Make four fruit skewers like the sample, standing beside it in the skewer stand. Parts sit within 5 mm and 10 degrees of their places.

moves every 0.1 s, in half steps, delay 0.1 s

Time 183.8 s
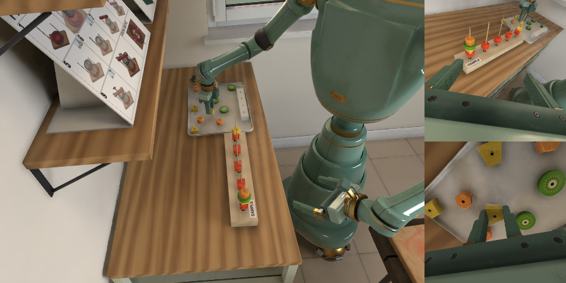C546 R482732521498600500536500593027e545667557 L556690378440545566574500568110e652660377

R510460473500466500497
R513466470500464498497
R515466468500462498497
R513466468500462500497e488496495
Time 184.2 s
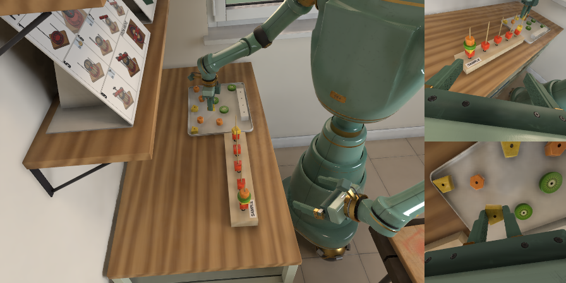C546 R485723516498600500514500599027e543665559 L556690378440545566574500568110e652660377

R513468468502462500500
R514466466500462498500
R513466468500464498500
R511466468500464500500
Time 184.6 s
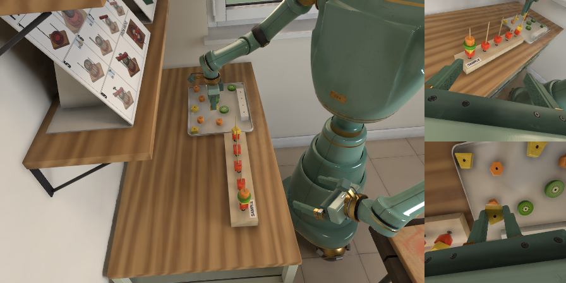C546 R488716508499600500485500599027e541663558 L556690378440545566574500568110e652660377

R513466468500462500500
R515464468500462500497
R514464466500462500497e482494486
R514464466500464498500
